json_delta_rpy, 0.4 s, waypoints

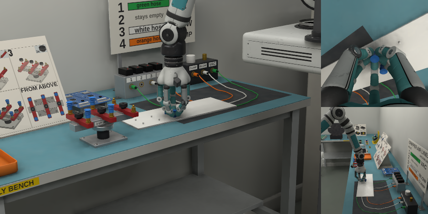R 482 160 906, 0 0 -100, 100 -3 0, 16, tips 0 -16 147, 15 -5 148, 9 13 147, -9 13 148, -14 -4 148. Camera -722 1301 1399, 71 -64 -28, -67 -74 -3

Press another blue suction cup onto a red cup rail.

{"arm": {"position": {"x": 0.0, "y": 0.0, "z": -0.7}, "grip": 0.00, "thumb": {"thumb_x": 0.0, "thumb_y": 11.9, "thumb_z": -6.0}, "index": {"index_x": -14.7, "index_y": 4.3, "index_z": -10.3}, "middle": {"middle_x": -9.2, "middle_y": -11.8, "middle_z": -8.6}, "ring": {"ring_x": 10.7, "ring_y": -14.7, "ring_z": -10.5}, "little": {"little_x": 15.1, "little_y": 5.3, "little_z": -10.3}}}
